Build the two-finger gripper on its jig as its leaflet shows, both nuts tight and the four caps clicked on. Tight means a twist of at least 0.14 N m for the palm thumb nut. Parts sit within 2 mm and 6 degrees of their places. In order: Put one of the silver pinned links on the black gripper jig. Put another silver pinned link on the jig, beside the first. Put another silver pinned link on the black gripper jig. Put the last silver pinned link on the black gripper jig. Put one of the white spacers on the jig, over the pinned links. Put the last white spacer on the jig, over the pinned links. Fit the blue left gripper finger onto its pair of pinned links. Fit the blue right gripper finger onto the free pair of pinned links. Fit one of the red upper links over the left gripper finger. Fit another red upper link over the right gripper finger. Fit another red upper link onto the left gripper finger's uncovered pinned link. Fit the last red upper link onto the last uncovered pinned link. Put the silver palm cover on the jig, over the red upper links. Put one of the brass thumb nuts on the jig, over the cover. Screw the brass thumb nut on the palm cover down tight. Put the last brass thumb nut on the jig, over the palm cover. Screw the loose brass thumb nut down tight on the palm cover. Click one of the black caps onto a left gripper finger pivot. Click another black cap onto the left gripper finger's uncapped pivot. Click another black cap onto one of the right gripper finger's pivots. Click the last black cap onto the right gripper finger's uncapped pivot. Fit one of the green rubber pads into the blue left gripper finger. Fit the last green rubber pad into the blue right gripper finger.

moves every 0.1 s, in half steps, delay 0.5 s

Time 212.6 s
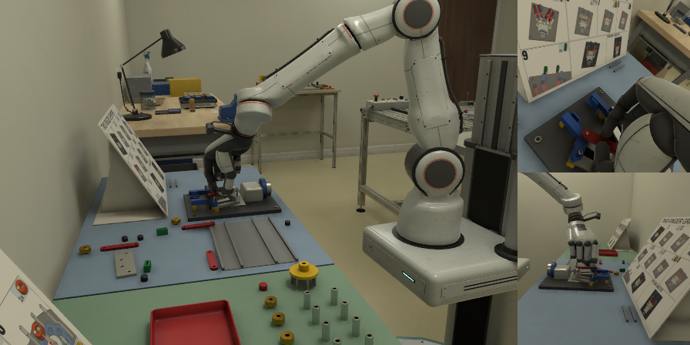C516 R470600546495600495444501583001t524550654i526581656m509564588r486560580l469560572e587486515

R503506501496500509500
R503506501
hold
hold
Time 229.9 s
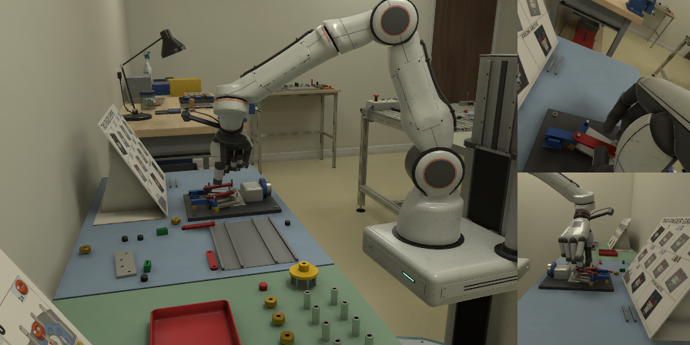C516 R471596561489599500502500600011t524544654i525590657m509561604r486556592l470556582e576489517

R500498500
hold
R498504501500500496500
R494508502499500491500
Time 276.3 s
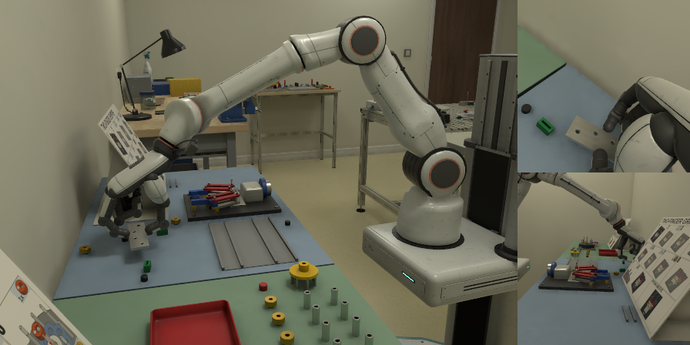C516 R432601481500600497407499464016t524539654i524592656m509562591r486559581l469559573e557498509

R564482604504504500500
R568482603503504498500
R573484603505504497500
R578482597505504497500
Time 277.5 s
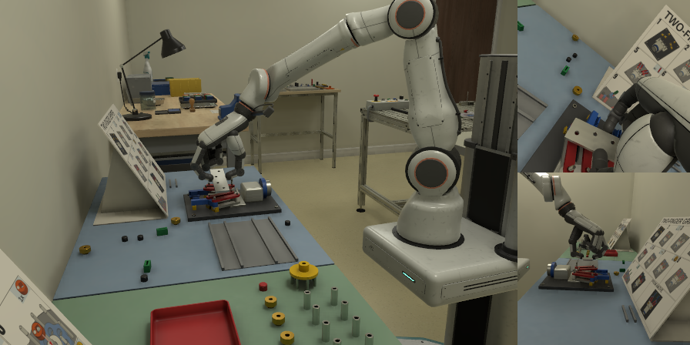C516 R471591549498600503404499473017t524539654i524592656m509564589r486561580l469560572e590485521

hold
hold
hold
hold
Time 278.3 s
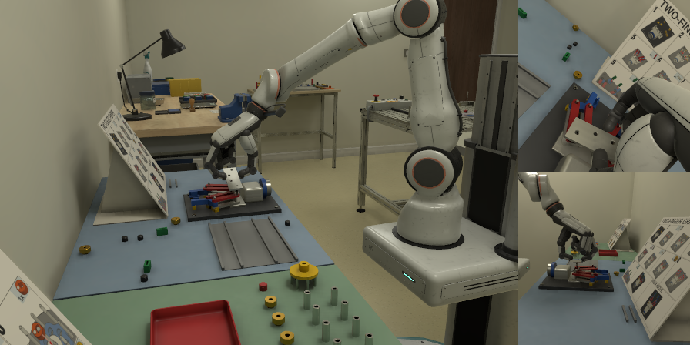C516 R478592555499600504404500473017t525539654i524592656m509564589r486561580l469560572e593485521

R500500500496500500500
R501500502492502498500
R500500504489502498500
R500500504487500499500
R501502502487500499500
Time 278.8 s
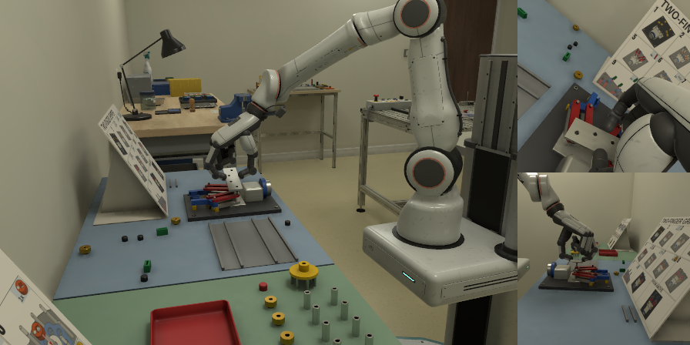C516 R477592554499600504404500473017t525539654i524592656m509564589r486561580l469560572e593485521

R501502502487502499500
R501502502490502499500
R501502502492500498500
R501500502494500499500
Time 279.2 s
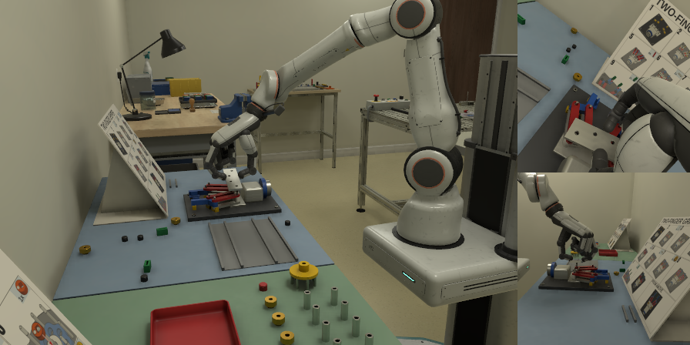C516 R477593555500600498403499474017t525539654i524592656m509564589r486561580l469560572e591485522

hold
hold
R502502499494498499500
R502504499489496498500
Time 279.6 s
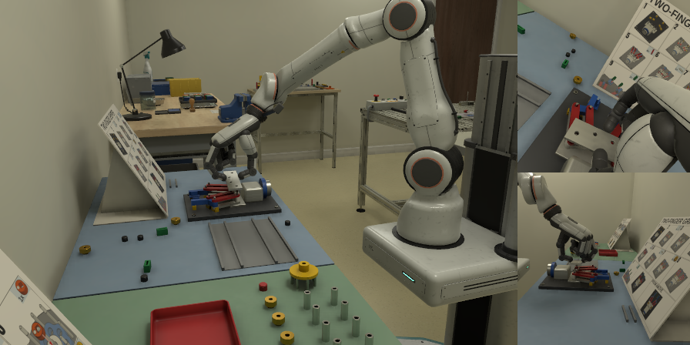C516 R478593555501599489403498475017t525539654i524592656m509564589r486561580l469560572e588486525

R500506500492498498500
R500506500
R500504500
hold
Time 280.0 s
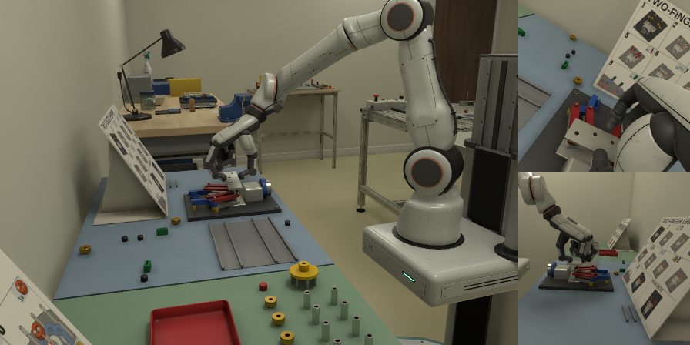C516 R478594555501599487403498475017t525539654i524592656m509564589r486561580l469560572e587486526

hold
R502496499503500501500
R502496499504502500500
R502500499503502501500
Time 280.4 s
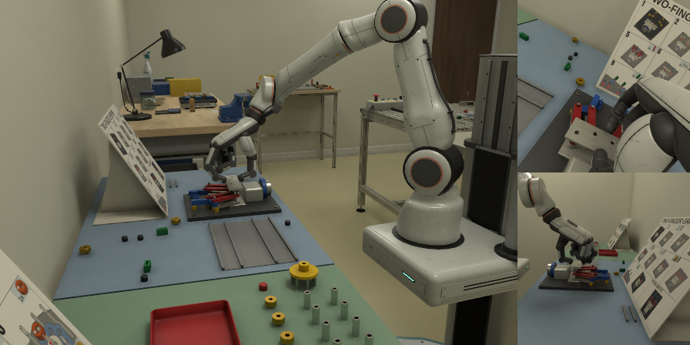C516 R477595554503598482404498474017t524539654i524592656m509564589r486561580l469560572e584487528

R502504499
R502504499
hold
hold
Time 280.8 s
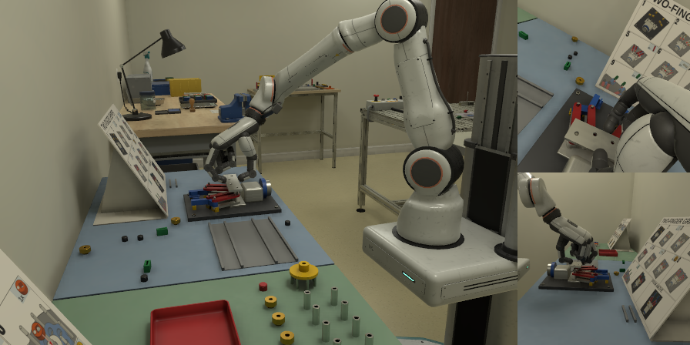C516 R477595555503599484403498474017t525539654i524592656m509564589r486561580l469560572e585487527

hold
R502496499497500499500t500509497r500501499
R503494501494500499500
R501498502494498499500
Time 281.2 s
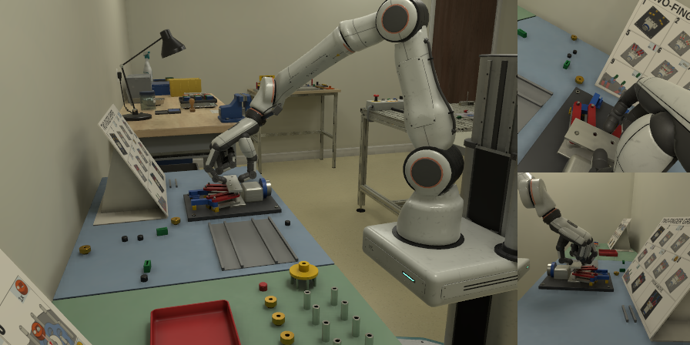C516 R477596555502599484403498474017t524539654i524592656m509564589r486561580l469560572e585487527

R500500500
R502502499497500499500
R503500501494502499500
R503502501
R503502501497500499500
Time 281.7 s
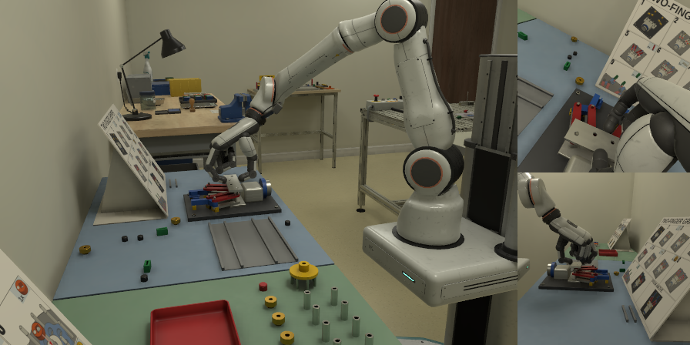C516 R478595555503598482403498474017t524539654i524592656m509564589r486561579l469560572e584487528

R502502499
hold
hold
hold
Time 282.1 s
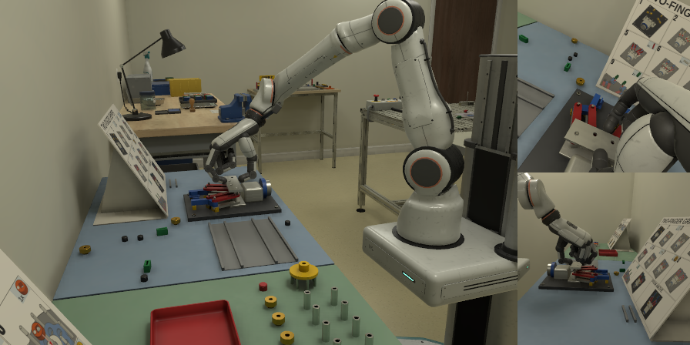C516 R478596555504598478403498474017t524539654i524592656m509564589r486561579l469560572e583488529

hold
R499498498
R499498498498498501500
R499500498497496499500
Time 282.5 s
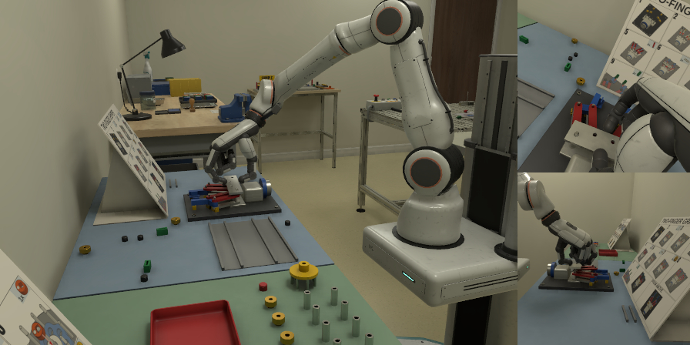C516 R478597555504597478403498474017t524539654i524592656m509564589r486561579l469560572e582488530

R500500500494498499500
R501500502494502499500
R501502502494502499500
R501502502494500499500
hold
R500500500497500499500
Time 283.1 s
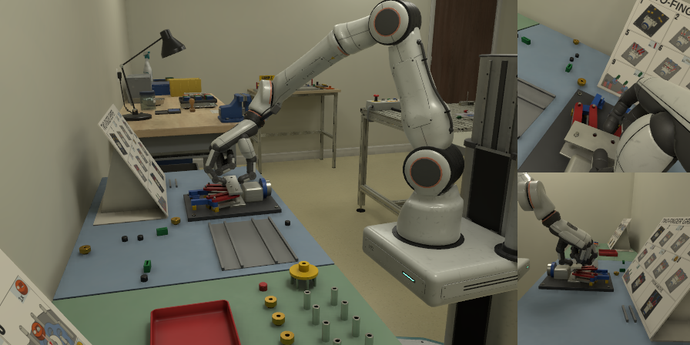C516 R477597554505597476404498473017t524539654i524592656m509564589r486561579l469560572e581489531

hold
hold
R502500499503502501500
hold
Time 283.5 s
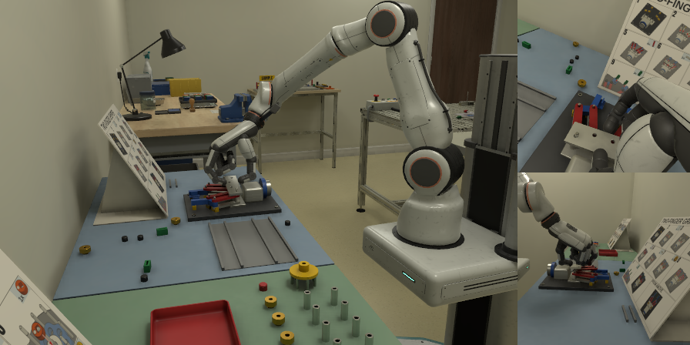C516 R477597554505596472404498473017t524539654i524592656m509564589r486561579l469560572e580490532

R499500498498498501500
R497500499494494499500
R500502500494498499500
R501504502494504499500
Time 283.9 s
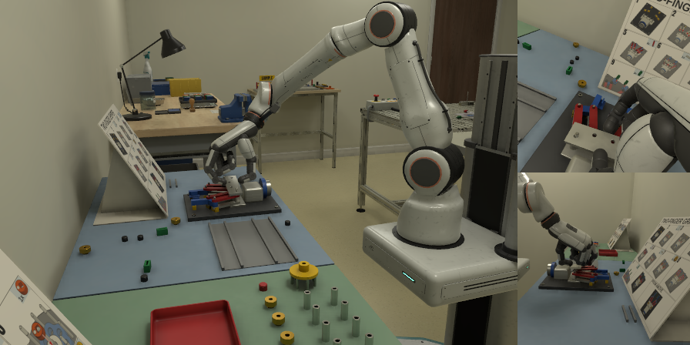C516 R477597554506596472404498473017t524539654i524592656m509564589r486561579l469560572e580490533

R501504502494504499500
R501504502494500499500
R500504500
hold
